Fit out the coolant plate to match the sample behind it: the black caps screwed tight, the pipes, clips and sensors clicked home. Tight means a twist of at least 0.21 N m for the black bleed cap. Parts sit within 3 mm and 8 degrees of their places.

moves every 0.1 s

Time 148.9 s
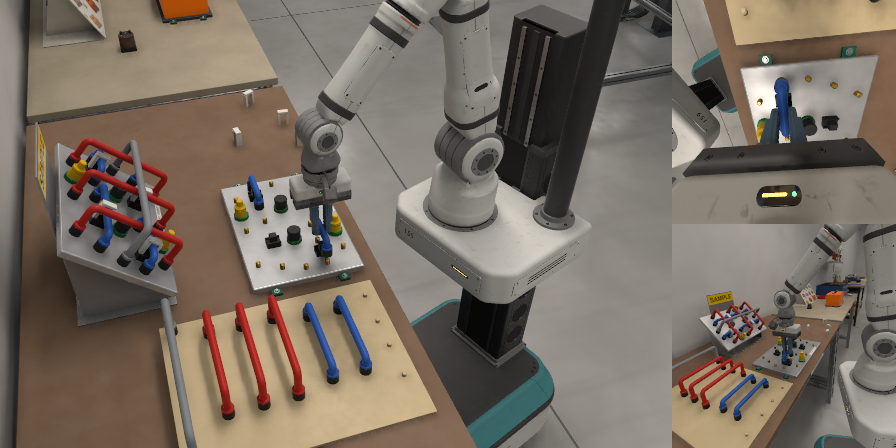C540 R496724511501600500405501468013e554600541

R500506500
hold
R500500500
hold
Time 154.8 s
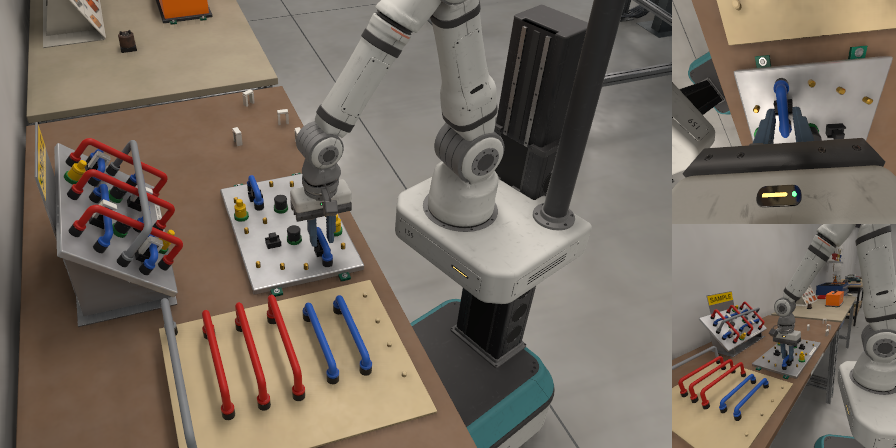C540 R496730511501600500405501468025e549601539

R501482500
R501472497
R502469491
R506477475
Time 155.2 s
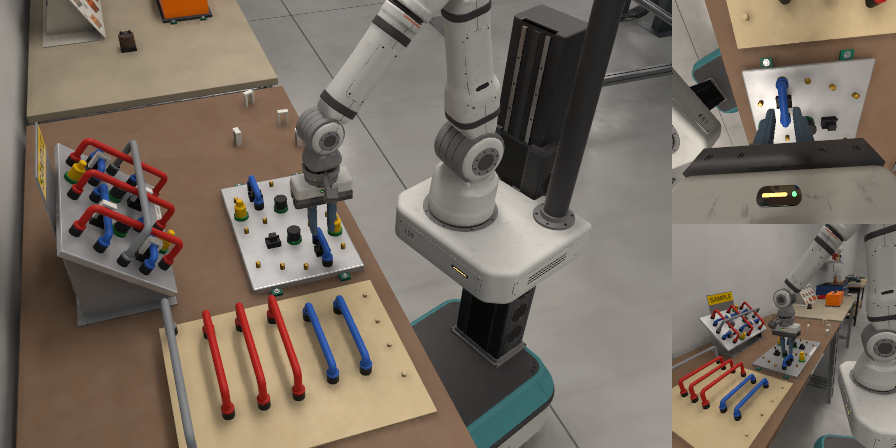C540 R496720509501600500405501468025e556599542

R510488460
R513497449
R514502447500501499503
R514504446
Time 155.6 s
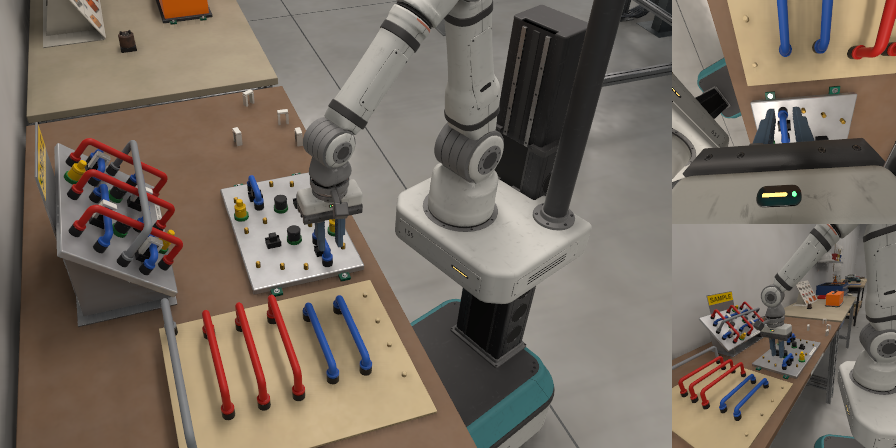C540 R501717491501600501405501469025e555600537

R514505446499500500500
R514505446
R514505447
R513506449
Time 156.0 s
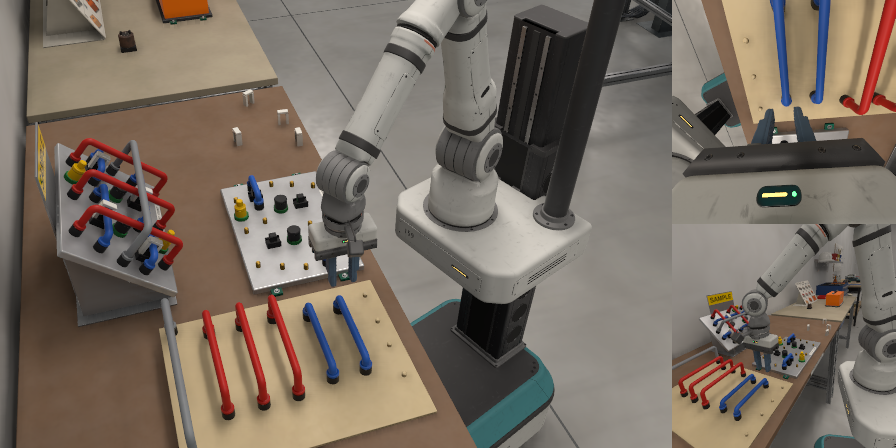C540 R507719469501600501405501469028e551603526

R512507454
R509511469
R504514484
R501514495
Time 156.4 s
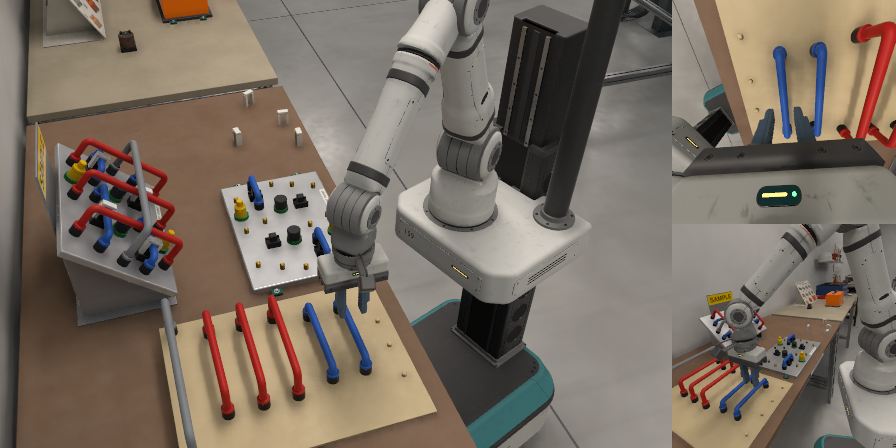C540 R511723456501600501405501468028e549606516

R500511498
R500507500
hold
hold
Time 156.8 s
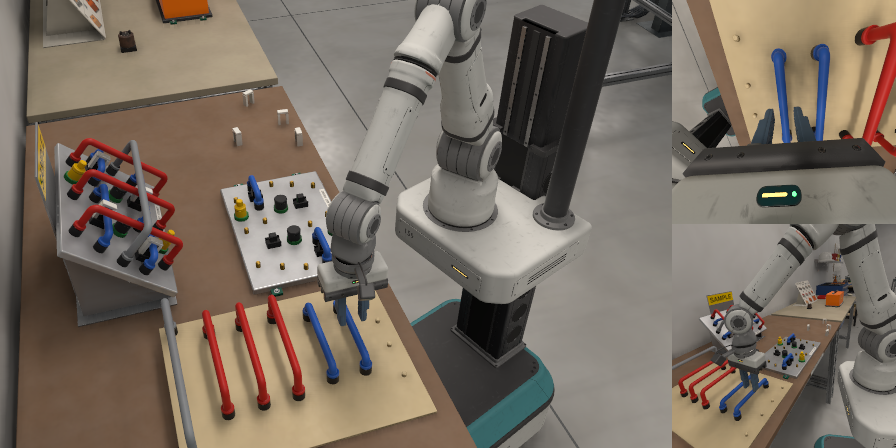C540 R511726455501600500405501469028e548607514

hold
R500506501
R500512501
R501514501
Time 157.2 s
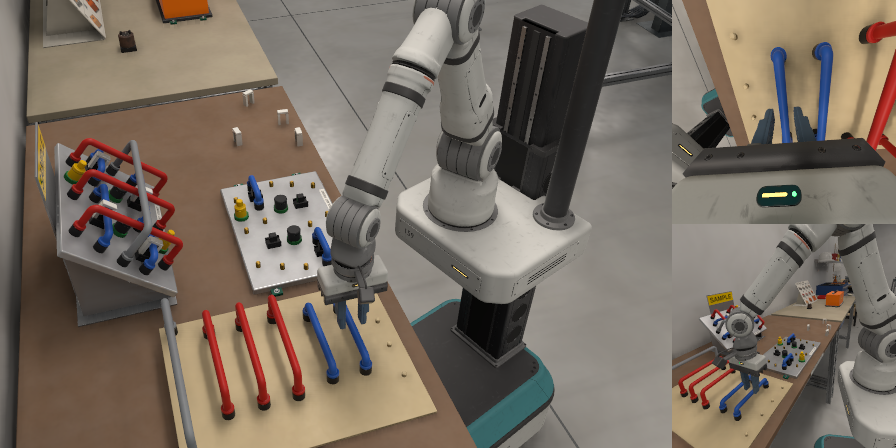C540 R511729456501600500405501469028e547608513

R501512500
R500507500
hold
hold
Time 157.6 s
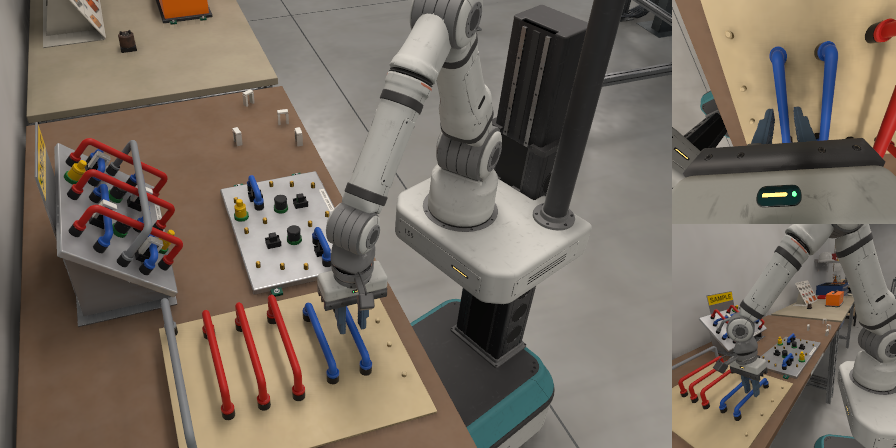C540 R511732456501600500405501469028e546609511

R500499501500500500473
hold
R500500500
hold
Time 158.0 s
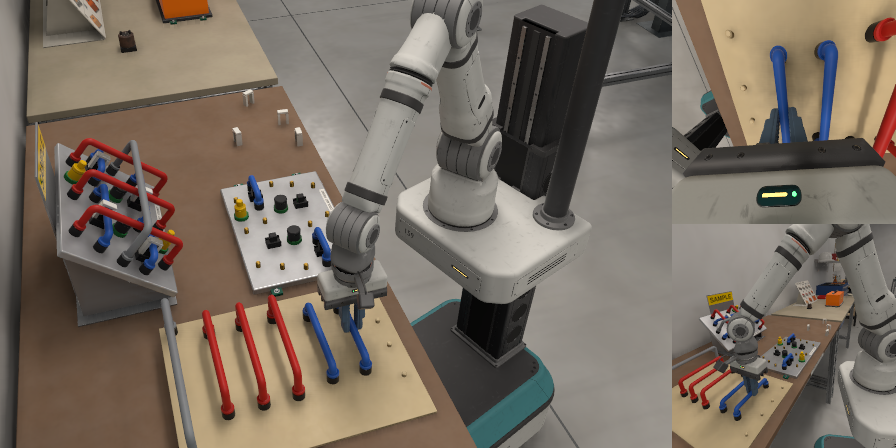C540 R511732456501600500405501469013e546609512

hold
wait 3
R500492500
R500482502
R497468511
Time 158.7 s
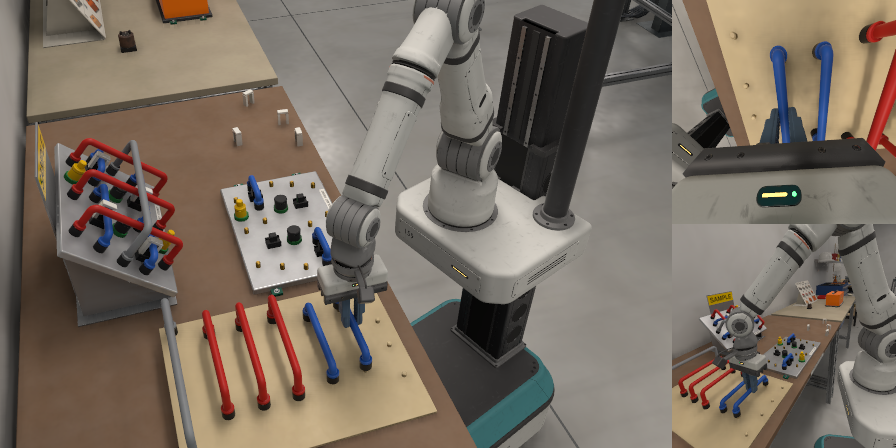C540 R511727456501600500405501469013e547608514

R494461522
R490466536
R487477545
R485488551
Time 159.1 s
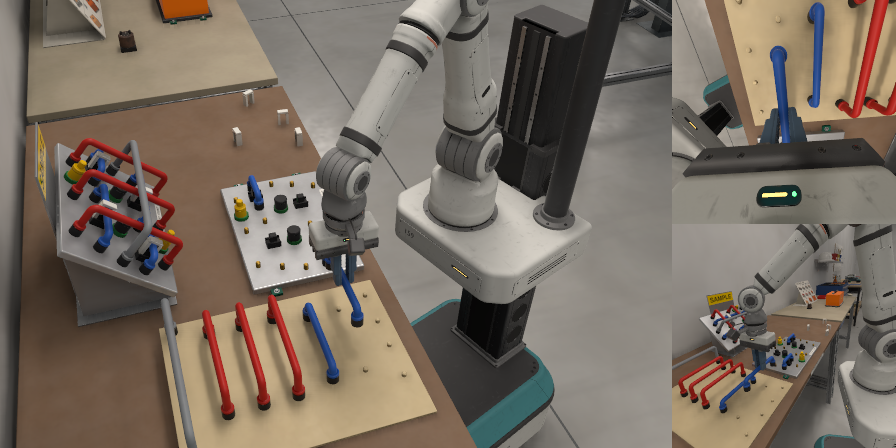C540 R506715471501600499405501468013e553602527

R484494553
R484498555
R484500555
R484500554
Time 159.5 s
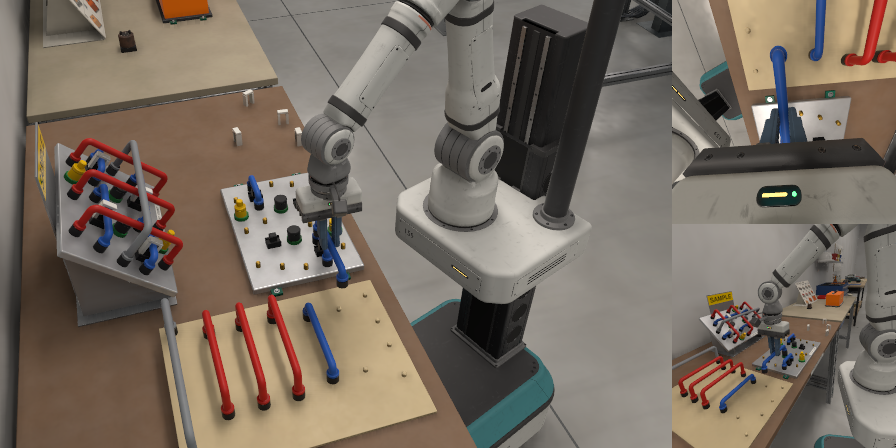C540 R500714493501600499405501469013e556599538

R484500554
R484500555
R484501555
R484501555
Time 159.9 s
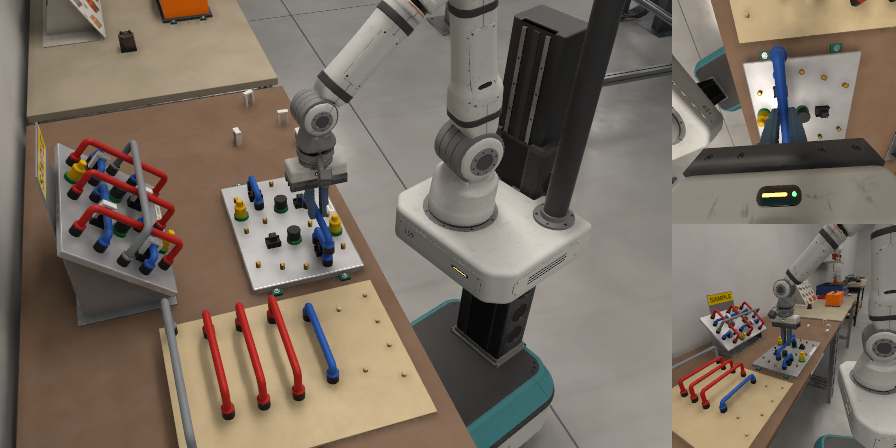C540 R493714515501600499405501469013e559599544

R484500555
R484500555
R484502555
R484507554
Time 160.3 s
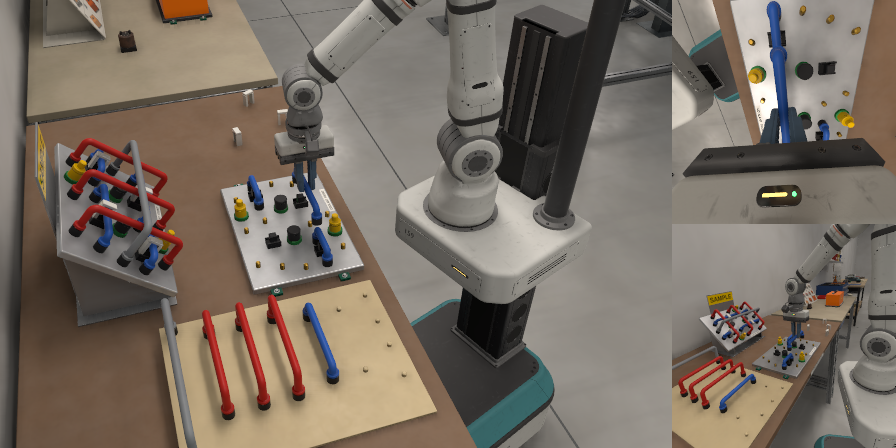C540 R486714537501600499405501469013e558599548

R486512550
R490519535
R494522519
R498520507
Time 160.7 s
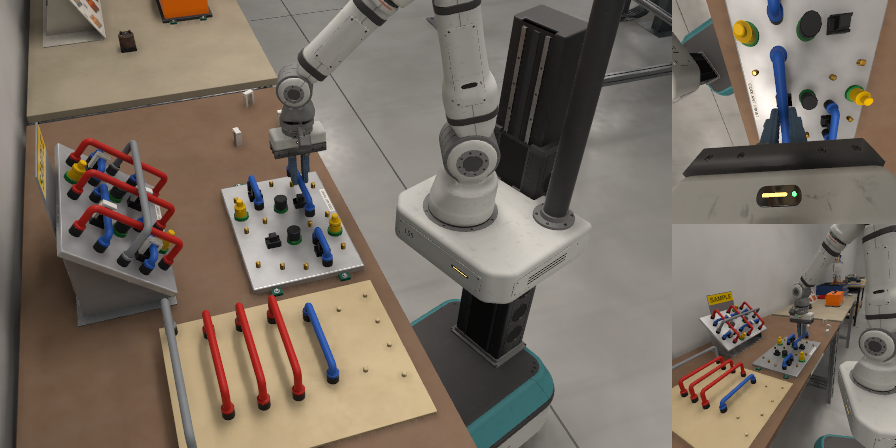C540 R482722549501600499405501469013e550600550

R500514502
R500507501
hold
hold
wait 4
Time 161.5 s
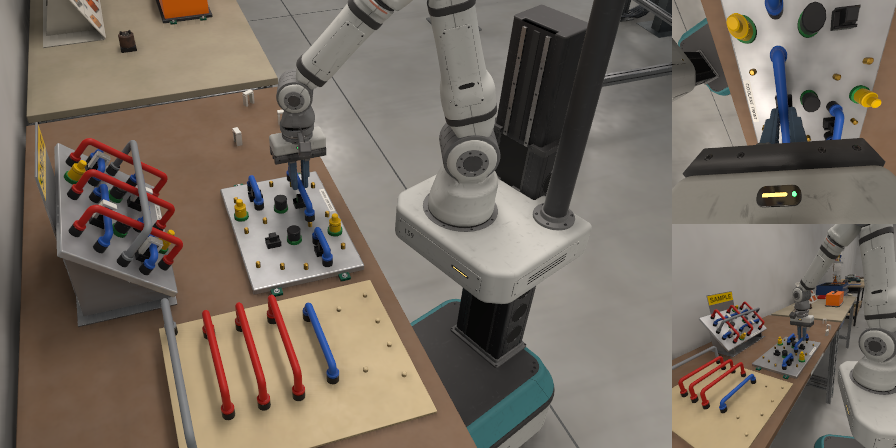C540 R482725549501600500405501469013e547600550

R500505499
R500511499499500500500
R500515500
R500515500
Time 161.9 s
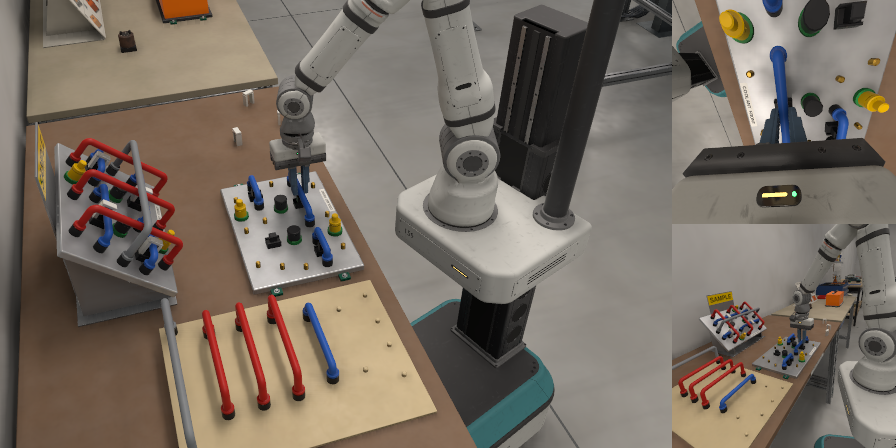C540 R482729549501600499405500469013e544601550

R500513500
R500512499
R500513499
hold
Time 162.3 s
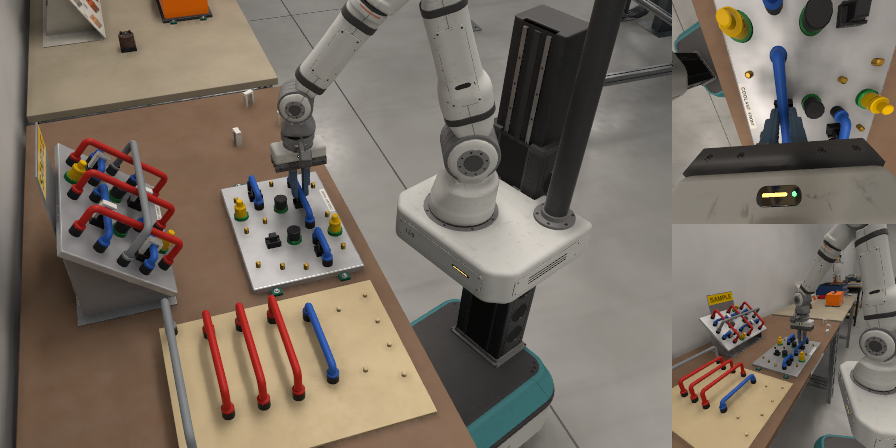C540 R482730549500600499405500469013e542602550

hold
hold
R500503500
R500497500
R500496500
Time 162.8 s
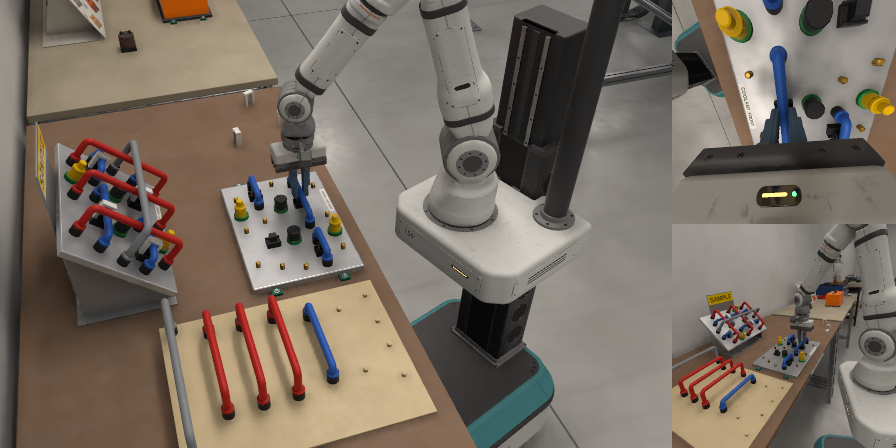C540 R482730549501600499405500469013e543602550

hold
hold
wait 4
R500498500500500500512
R500499500
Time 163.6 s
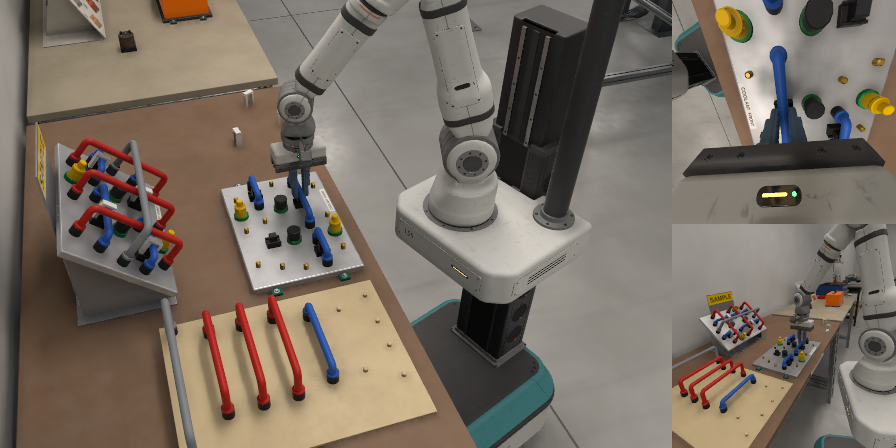C540 R482730549501600499405500469013e543602550

hold
R500500500
hold
hold
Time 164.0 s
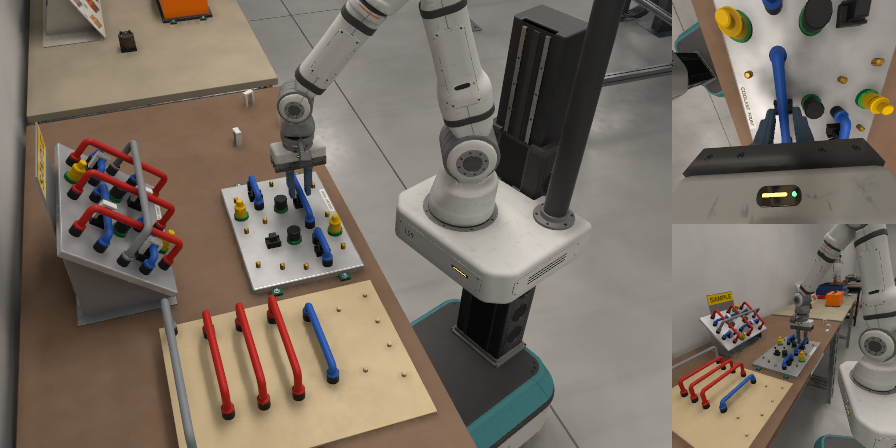C540 R482730549501600499405500469025e543602550

hold
hold
R500490500
R500480499
R501471495
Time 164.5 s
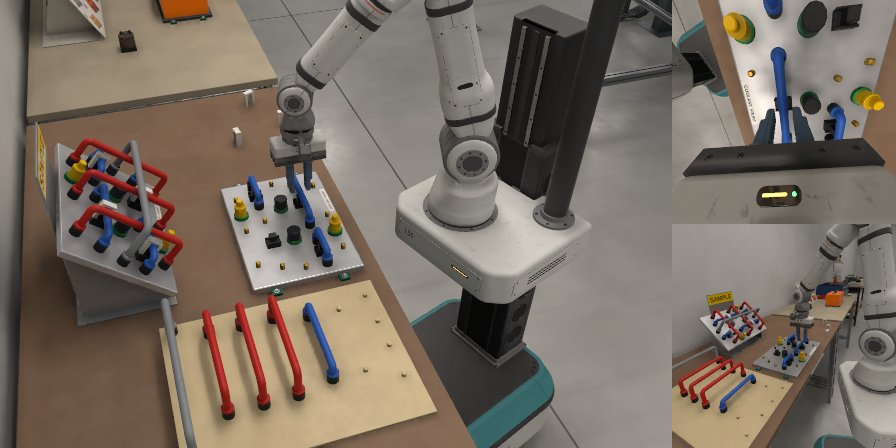C540 R482725549501600499405500469025e546601550

R502469487
R503476470
R506488453
R507497443
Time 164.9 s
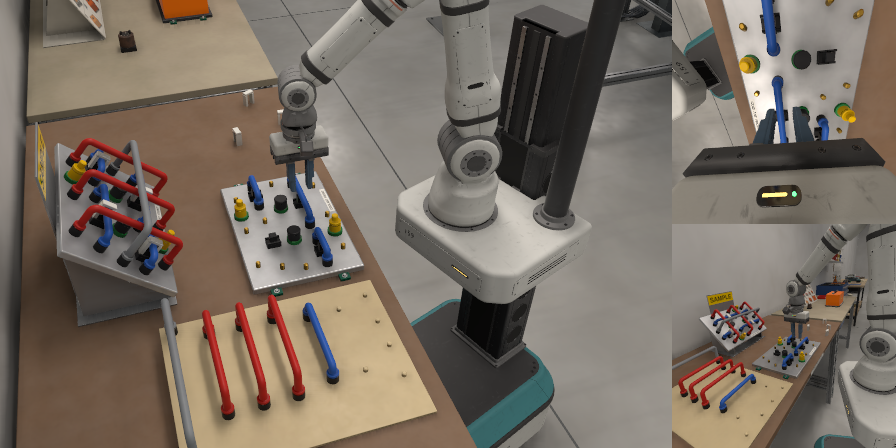C540 R484717535500600499405500468025e554599548

R508501441500500499503
R508502441
R508503441
R508503441499500500500
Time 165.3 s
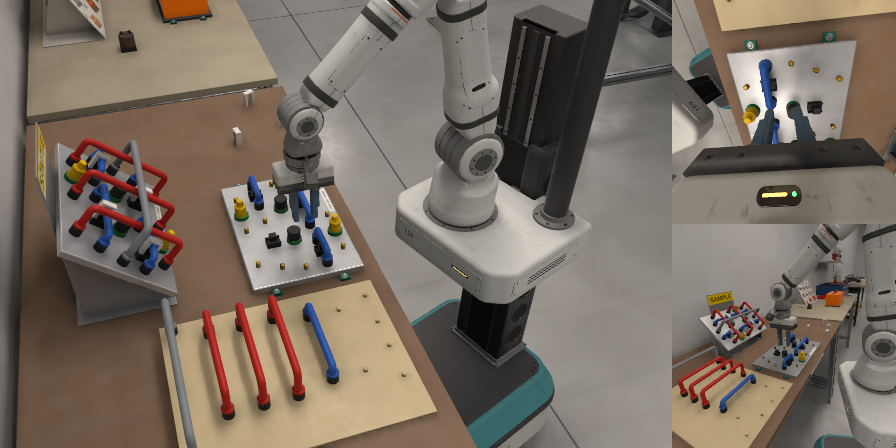C540 R488717512501600500405501468028e552600542

R508503441
R508503440
R508503440
R508503441
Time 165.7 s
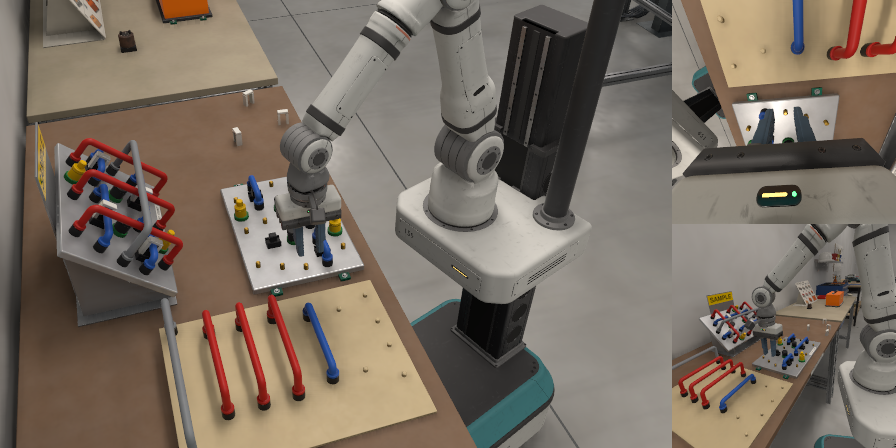C540 R492718488501600500405501468028e548602534

R508503441
R508503441
R508503441
R507504443
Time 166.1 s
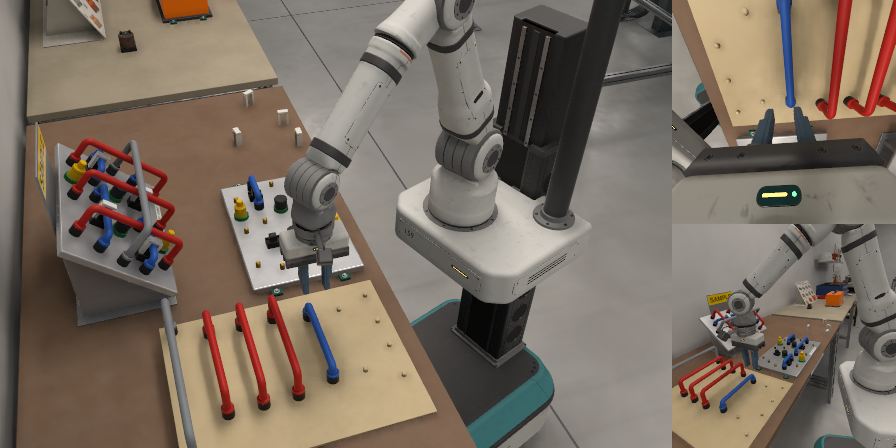C540 R495719464501600500405501468028e544605522

R507506447
R505510462
R503514479
R501514493
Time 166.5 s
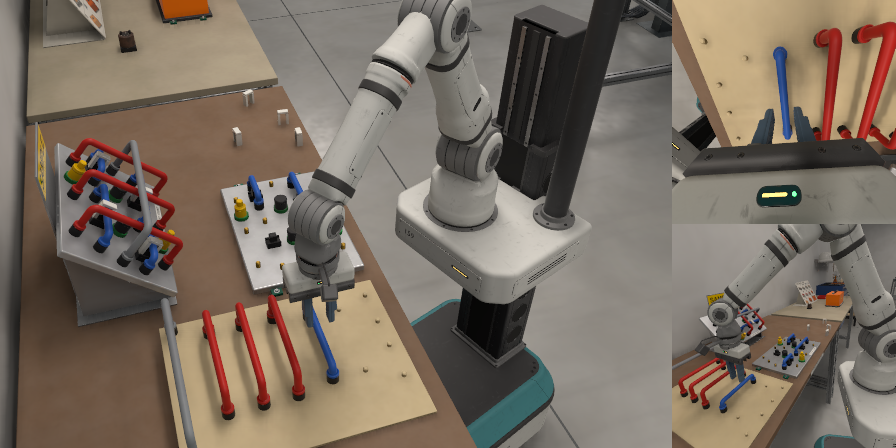C540 R497723451501600500405501468028e541610511

R500512498
R500507500500500500500
hold
R500500500
hold
R500501500
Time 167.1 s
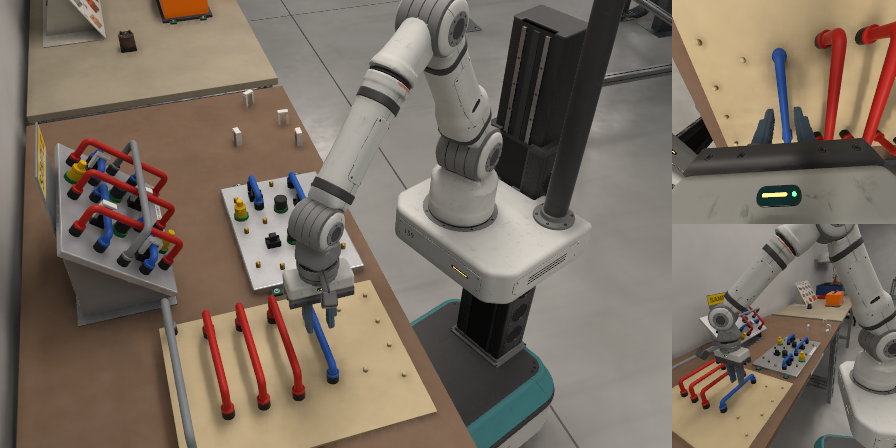C540 R497726450501600500405501469028e540611510

R500506500
R500512500
R500514500
R500512501
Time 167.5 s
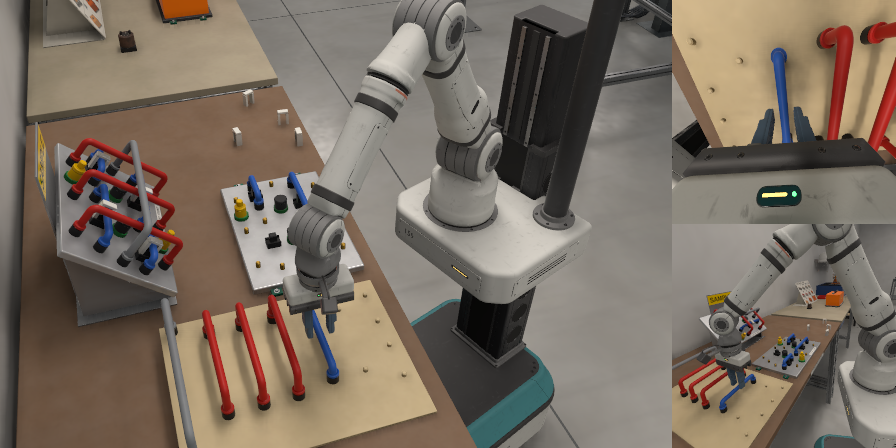C540 R497730450501600500405501469028e539613508

R500507501
hold
hold
R500499500500500500473
hold
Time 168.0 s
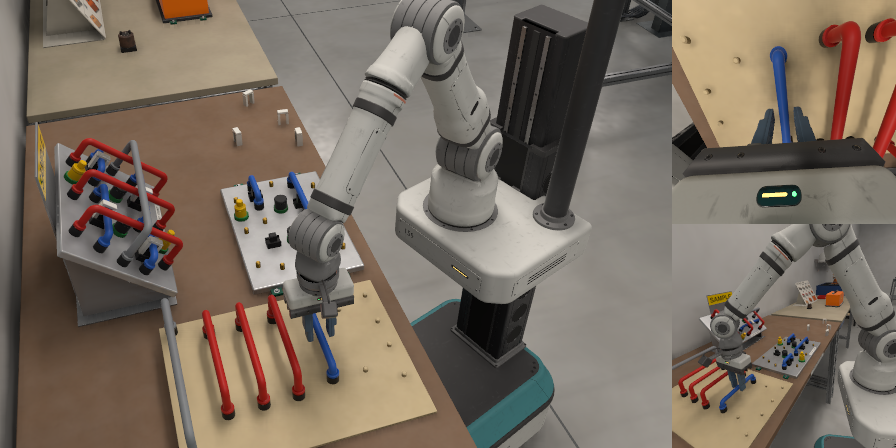C540 R497732451501600500405501469028e538613507

hold
hold
hold
hold
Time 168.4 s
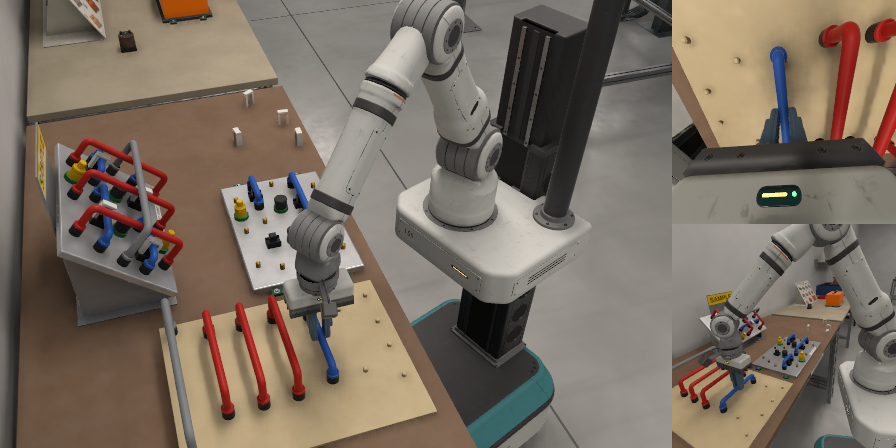C540 R497732451501600500405501469013e538613507

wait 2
R500492500
R500484501
R497479508
R493480517
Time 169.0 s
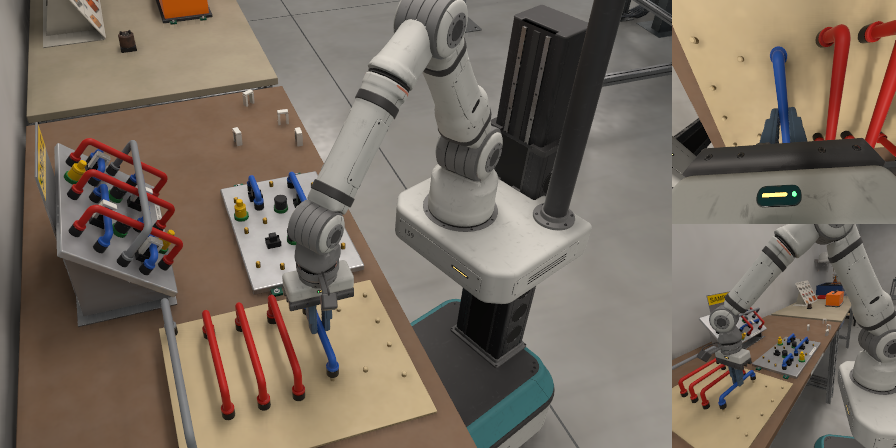C540 R496726452501600500405501468013e540611510

R487485532
R483490544
R481494551
R480495551
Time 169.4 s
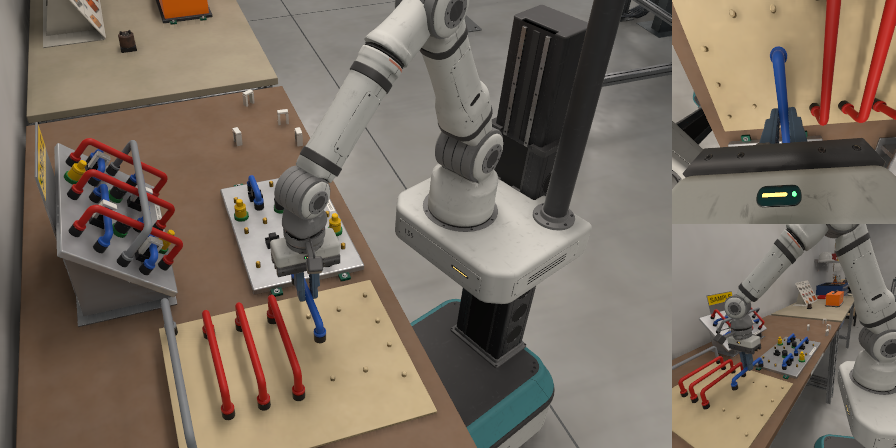C540 R490722467501600500405501468013e541607520

R480496550
R480497551
R480497551
R480496551
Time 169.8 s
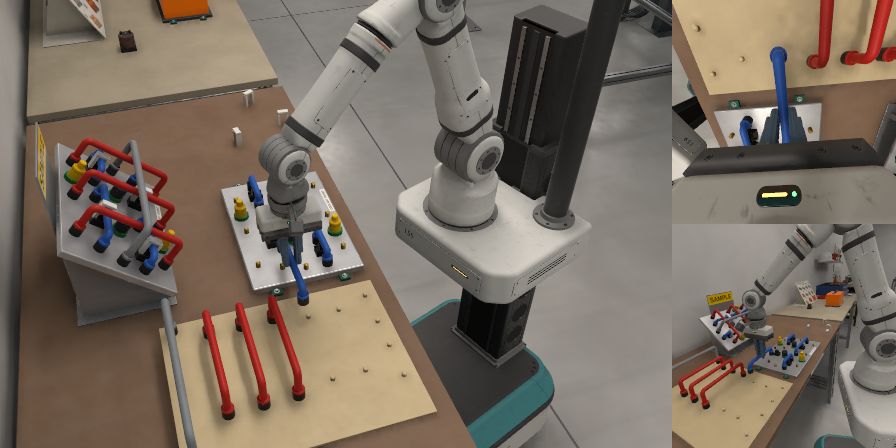C540 R482720488501600499405501468013e540605530

R480496551
R481496551
R482498549
R484500543
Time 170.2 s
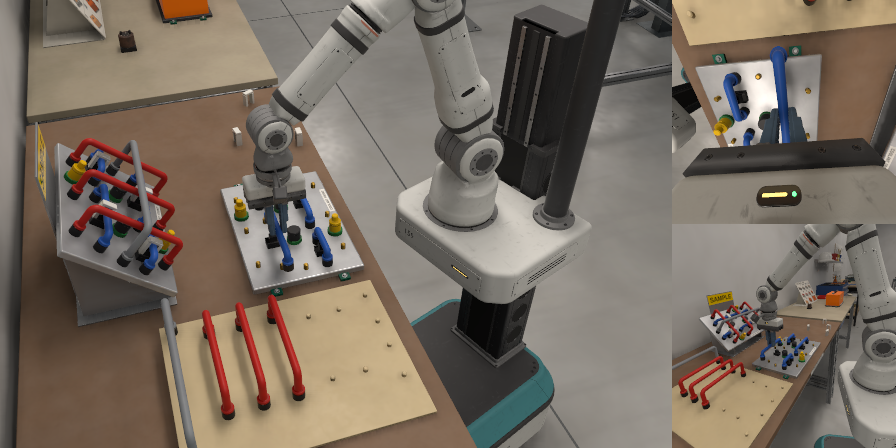C540 R474719508501600499405501469013e540603537

R489506529
R494511514
R498513504
R499511501
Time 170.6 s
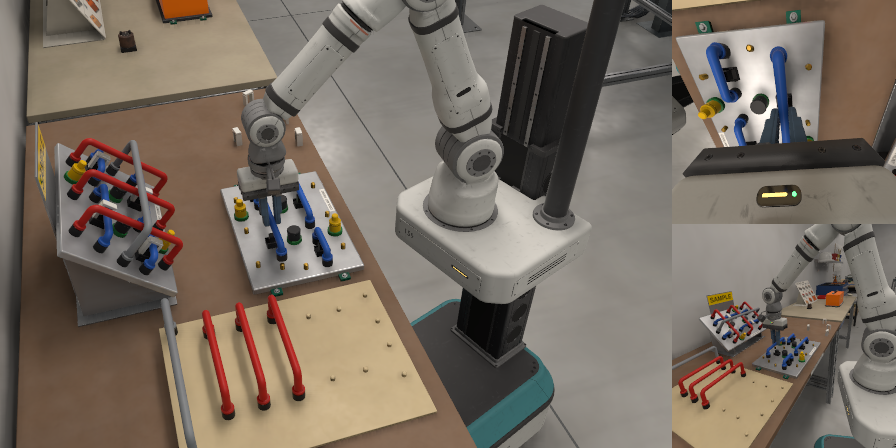C540 R470723516501600500405501468013e537604539

R500506500
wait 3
R500500500
hold
hold
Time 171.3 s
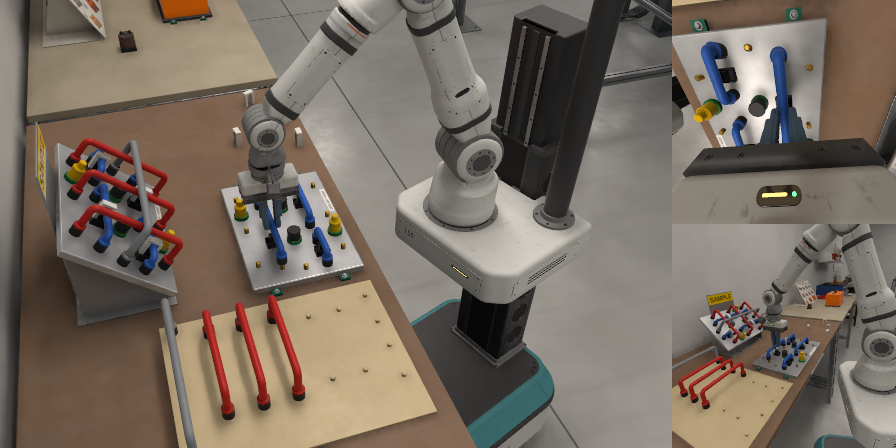C540 R470724516501600500405501469013e535605538

R500505500
R500511500
R500515500
R500515500
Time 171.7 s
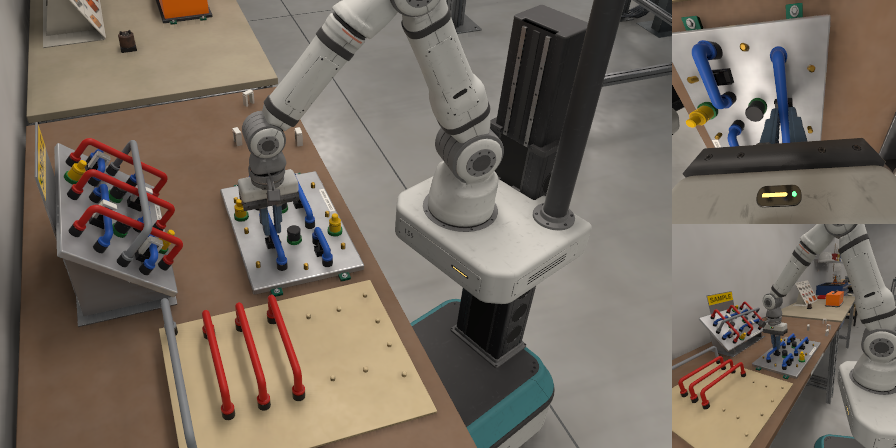C540 R470729516501600500405501469013e533606538

R501513500
R500513500
hold
R500513500
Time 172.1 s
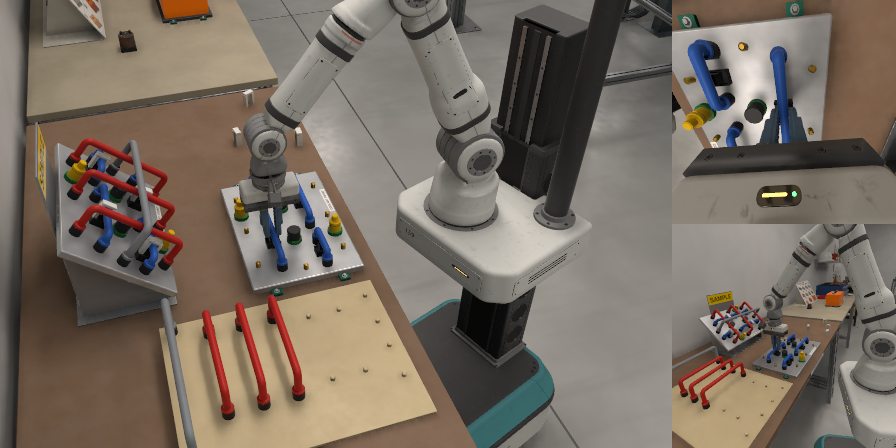C540 R470730516500600500405500468013e532606537

hold
hold
R500504500
R500497500
R500496500
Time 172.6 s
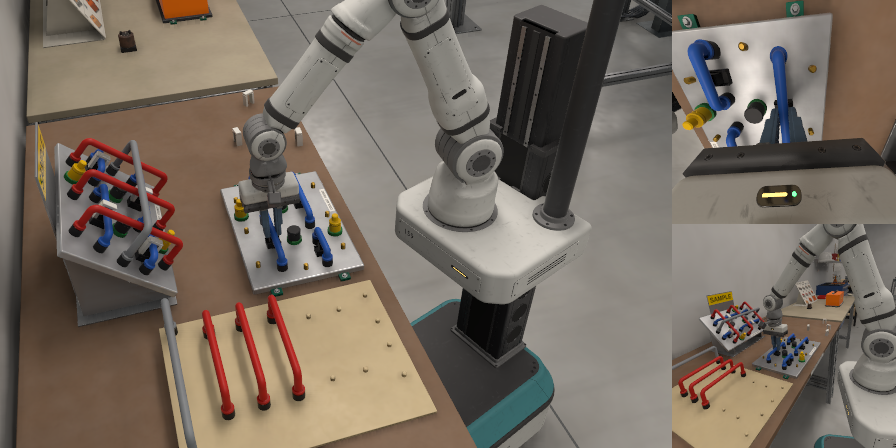C540 R470730516501600500405501468013e532606537

hold
hold
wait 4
R500498500499500500512
R500499500
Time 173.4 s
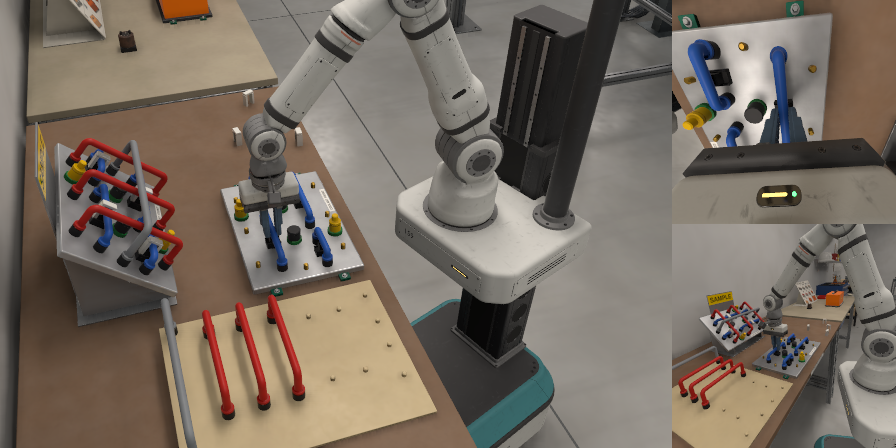C540 R470730516501600499405501468015e532606537

R501500500
hold
hold
hold
hold
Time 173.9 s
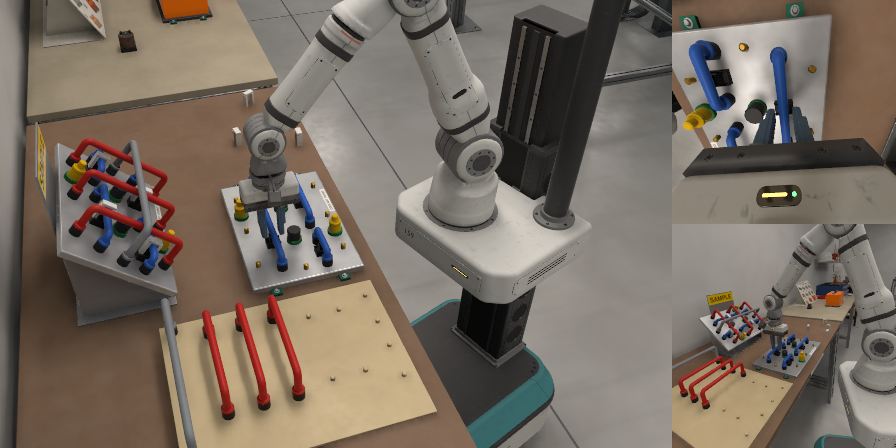C540 R470730516501600499405501468025e532606538

hold
R500492500
R500482501
R499471504500501500500
R497468510501504500500
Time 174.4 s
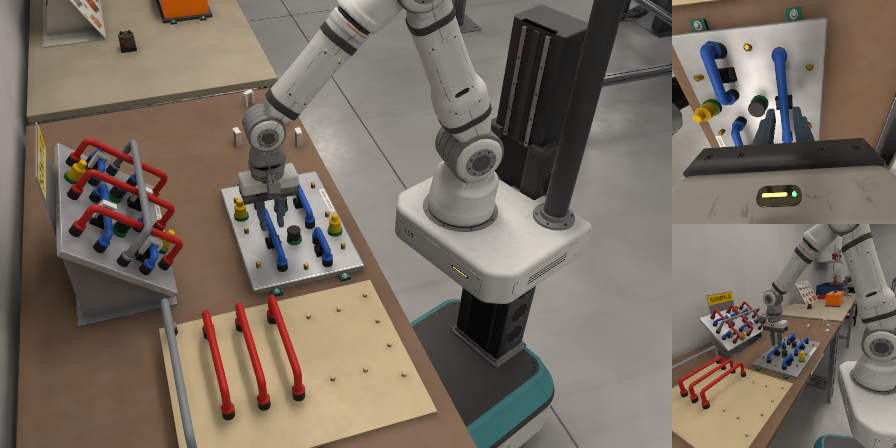C540 R470723517501600499405501469025e536604539

R492476524501510500500
R488488538500515500500
R486498547500519500500
R486501548500520500517
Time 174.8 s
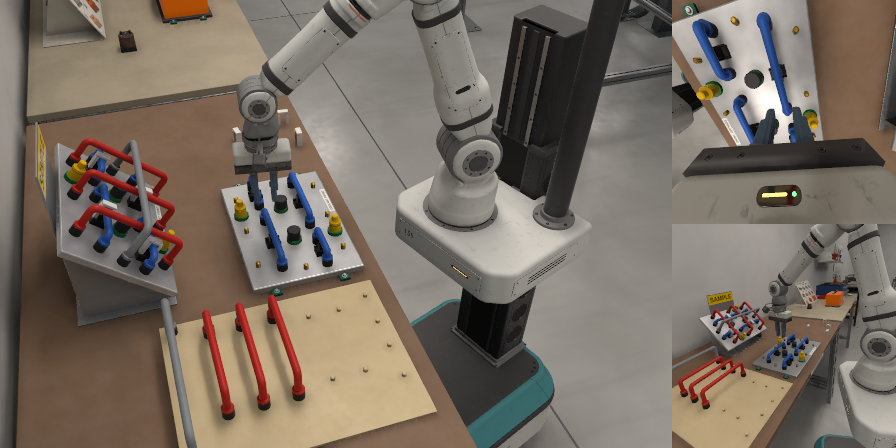C540 R466717530501600499401501488025e538603544

R486503548500519500500
R485503548500519500500
R485504549501519500500
R486504548501519500500
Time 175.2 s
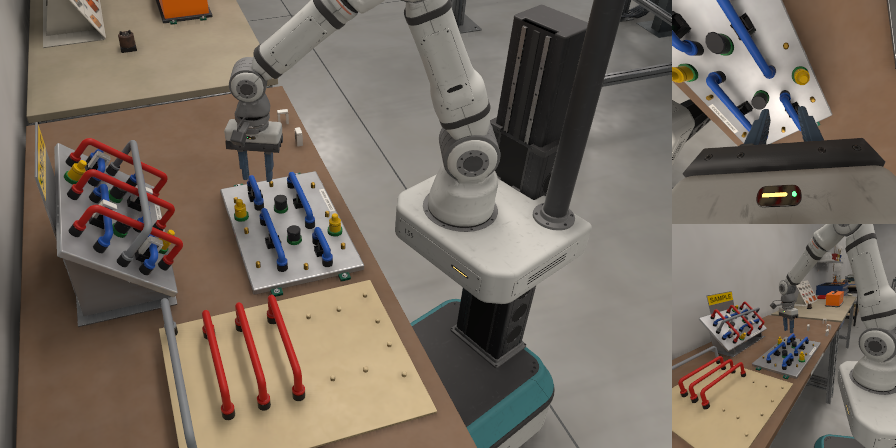C540 R459718550501600498401501515042e534605550

R486503548501520500500
R485503548501520500500
R485503548501519500500
R485504548500519500500
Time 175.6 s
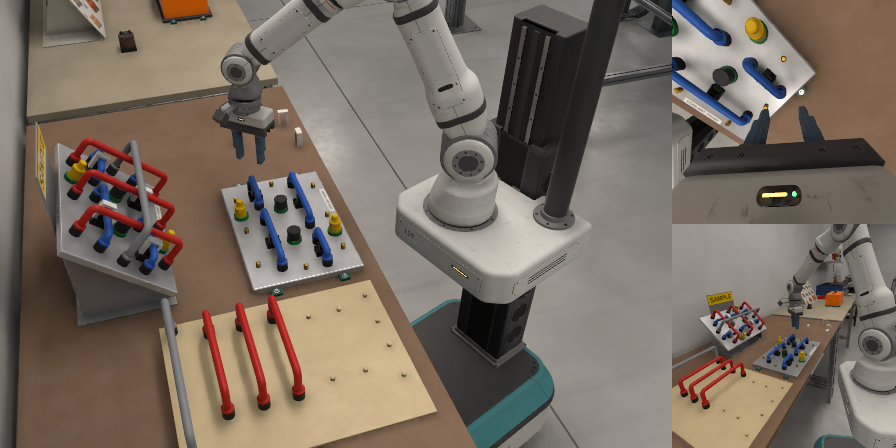C540 R453719569501600499409501542042e527608557

R486503548500519500500
R486503547501520500500
R486503547501520500500
R486503547501519500500
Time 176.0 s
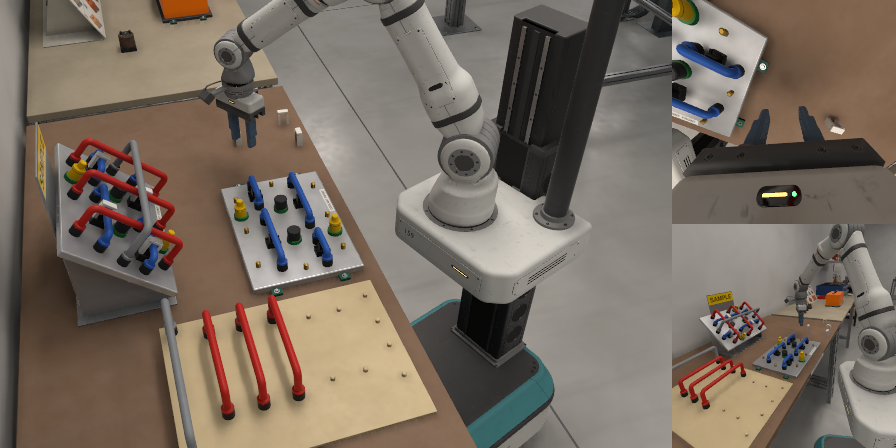C540 R447720588501600499424501566042e521612566

R486503548500519500500
R485504548500519500500
R486505546501519500500
R487506542501517500500
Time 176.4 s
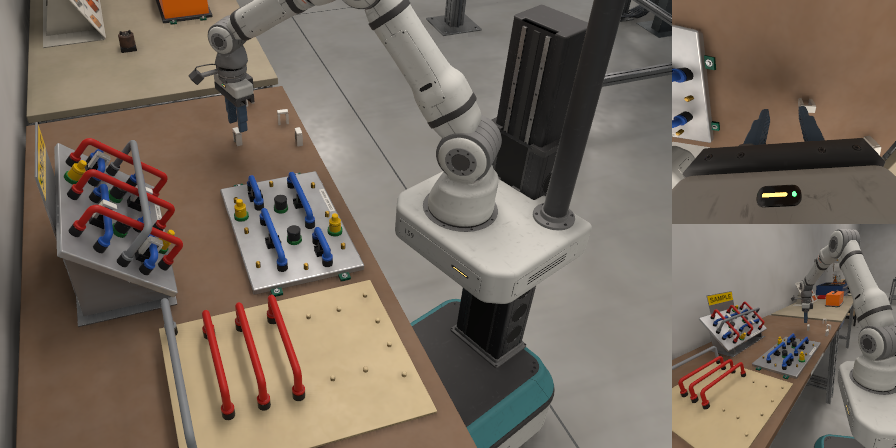C540 R441722608501600498445502583042e514619576

R492509529501512501500
R496513516500506501500
R498514505500502500500
R499511501
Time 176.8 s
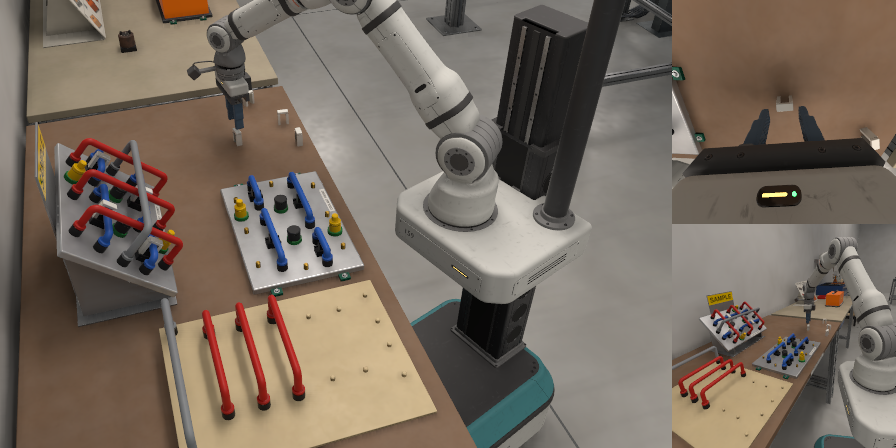C540 R438727616500600498455502589042e510624581

R500507500
hold
hold
hold
R500506500
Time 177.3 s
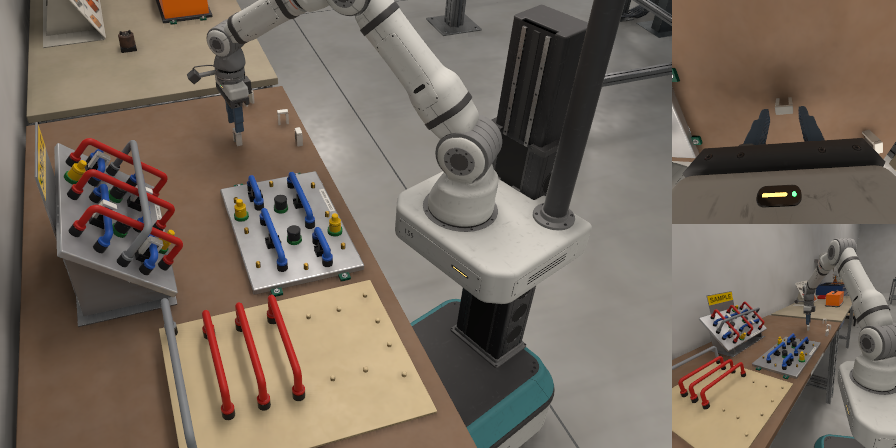C540 R438728616501600499455501589042e510625581

R501513500
R500517500
R500515500
R501509499
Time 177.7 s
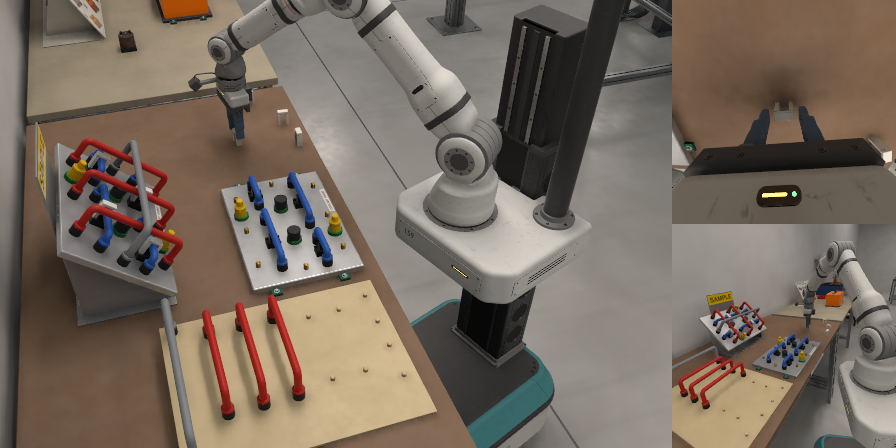C540 R438734616501600499455501589042e508627582

hold
R500499500
R500499500500500500460
R500500500
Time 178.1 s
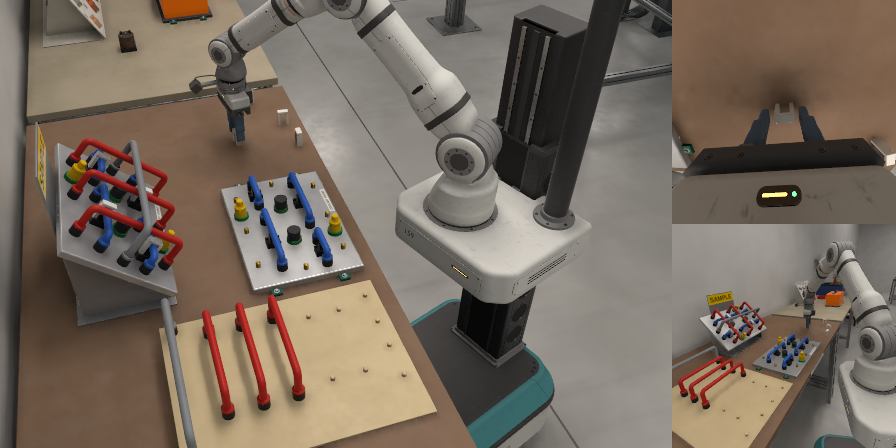C540 R438735616501600499455501589042e508627582

R500500500
hold
hold
hold
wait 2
